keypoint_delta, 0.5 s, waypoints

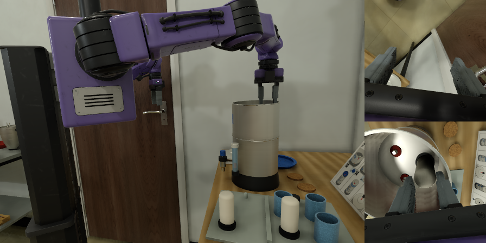R 317 84 779, 0 100 -1, 97 0 -26, 38. L -140 86 1110, 0 100 0, -37 0 93, 94. Base. Camera 398, -1 17 98, 100 6 0

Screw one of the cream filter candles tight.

R500499499530501434472501567 L500500500 B500500500
